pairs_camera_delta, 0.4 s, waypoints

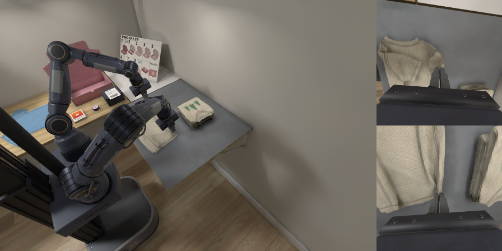R -86 23 1001, 24 56 79, 75 -62 21, 3. L -257 -168 1104, 17 53 83, 80 -57 20, 3. Base. Camera 1582, -7 -68 -73

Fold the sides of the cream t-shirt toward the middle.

R: position x=-13 y=+10 z=-6 rotation rx=+3.4 ry=+3.0 rz=-3.2 grip=+2 | L: position x=-36 y=+29 z=-11 rotation rx=+2.7 ry=-4.3 rz=-10.8 grip=-3 | base forward=+0 left=+0 turn_left=+0.0
